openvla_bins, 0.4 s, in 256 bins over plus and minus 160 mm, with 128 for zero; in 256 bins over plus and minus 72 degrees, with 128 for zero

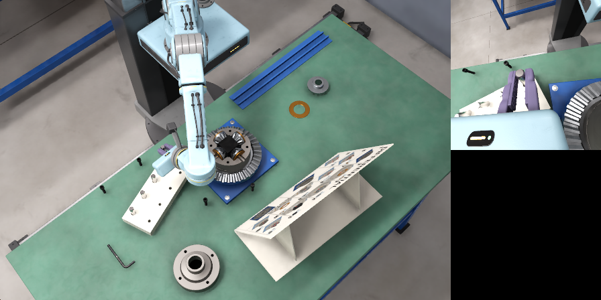R -177 -5 1544, -56 -27 78, 73 -61 32, 13. Base. Camera 1453, -4 -49 -87

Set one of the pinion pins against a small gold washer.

141 110 126 111 142 122 30 128 128 128
